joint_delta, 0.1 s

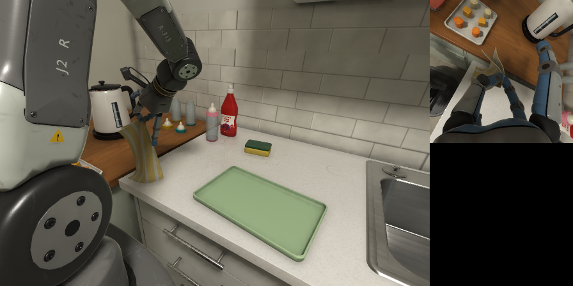R joints -15 15 113 57 53 -8, 351 249 191, 2 70 -71, 97 -18 -15, 0, tips 0 -5 123, 75 0 122, 0 7 125, -81 0 120. Torso joints 278. Camera -10 -222 384, 76 49 -43, 55 -84 2

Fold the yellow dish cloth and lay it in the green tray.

R516575426503502591501t500518487i500500500m500472479r495500497
